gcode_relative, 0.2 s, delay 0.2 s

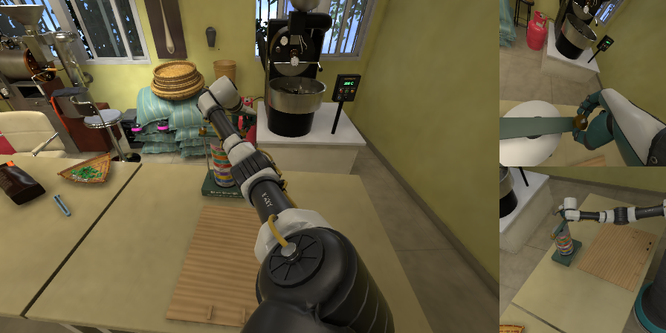R 420 -737 323, 0 0 -100, -12 -99 0, 27, tips 16 26 124, 24 67 125, 7 68 125, -10 40 65, -21 39 58. Base. Head -62 38. Camera 33 -82 748, 37 -69 -63, -88 -47 0

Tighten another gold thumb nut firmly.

G91 G1 X-0.3 Y-0.3 Z0.0 A-0.1 B0.2 C18.2 S38.5
M100 (little) -0.3 -0.1 1.0
